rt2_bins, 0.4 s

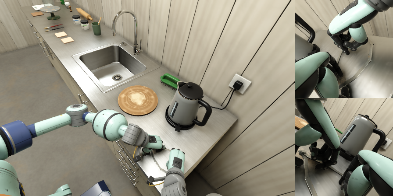R 613 -114 11, 30 24 -92, 80 46 38, 0, tips 21 44 80, 17 47 124, 6 44 74, -10 40 66. L 564 -40 -3, -4 2 -100, -92 39 4, 15, tips 17 -26 106, 17 -68 108, 6 -44 75, -10 -40 66. Camera 326 -222 697, 47 49 -73, 77 -64 6

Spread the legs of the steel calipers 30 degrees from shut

0 128 128 128 128 128 128 255 128 128 128 128 129 128 128 128 128 128 128 128 128 128 128 128 128 128 236 128 128 128 129 132 128 128 128 128 128 128 128
